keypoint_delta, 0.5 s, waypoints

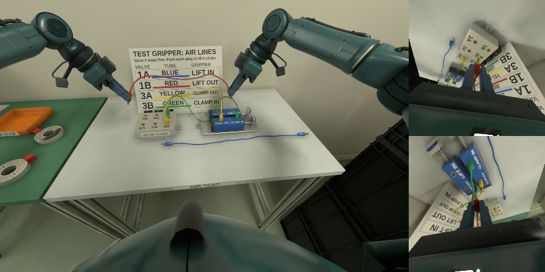R 97 263 487, -44 89 6, -16 -1 -99, 13. L -261 262 451, 42 89 19, -43 1 90, 13. Base. Head -4 45. Camera 435, 0 71 70, 100 0 0

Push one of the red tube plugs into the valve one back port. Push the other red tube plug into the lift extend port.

R508567537434456482442457508 L478567528563456508550457531 B500500500
